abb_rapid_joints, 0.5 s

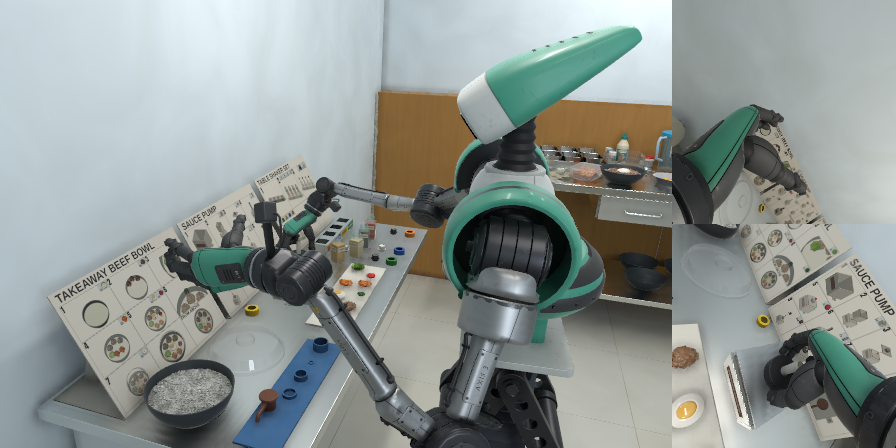R joints 39 44 -15 54 73 -72 -56, 551 -447 127, -2 0 -100, 79 61 -1, 62, tips 15 8 124, 24 85 126, 6 85 125, -10 40 66, -22 40 59. L joints 7 22 22 134 53 -62 94, 477 247 471, 56 -83 10, -81 -51 28, 96, tips 15 12 123, 21 -106 124, 4 -106 125, -13 -107 122, -28 -104 102. Torso joints 414. Base. Camera 83 987 797, 22 -91 -35, -97 -24 1
T_ROB_R: MoveAbsJ [38.8,44.0,-14.6,54.5,73.0,-71.9,-56.2], vmax, fine, tool0;
T_ROB_R: g_MoveTo 61.6;
T_ROB_R: Set_thumb [14.7,8.2,124.4];
T_ROB_R: Set_index [24.1,84.5,125.6];
T_ROB_R: Set_middle [6.1,84.9,125.2];
T_ROB_R: Set_ring [-9.9,40.1,66.0];
T_ROB_R: Set_little [-21.6,39.7,59.0];
T_ROB_L: MoveAbsJ [6.8,21.8,21.6,133.7,53.4,-61.8,93.7], vmax, fine, tool0;
T_ROB_L: g_MoveTo 96.0;
T_ROB_L: Set_thumb [15.1,12.0,123.1];
T_ROB_L: Set_index [21.1,-105.7,124.2];
T_ROB_L: Set_middle [4.0,-106.2,125.3];
T_ROB_L: Set_ring [-12.6,-106.9,121.5];
T_ROB_L: Set_little [-28.1,-104.4,102.2];
Set_torso [414.1];
Set_base [0.0,0.0,0.0];

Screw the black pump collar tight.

T_ROB_R: MoveAbsJ [52.0,39.6,-18.5,35.5,75.0,-81.8,-80.6], vmax, fine, tool0;
T_ROB_R: g_MoveTo 61.1;
T_ROB_R: Set_thumb [14.8,9.0,124.4];
T_ROB_R: Set_index [24.1,85.4,125.6];
T_ROB_R: Set_middle [6.1,85.5,125.3];
T_ROB_R: Set_ring [-9.9,40.2,65.7];
T_ROB_R: Set_little [-20.8,39.0,59.6];
Set_base [-0.1,0.0,0.0];
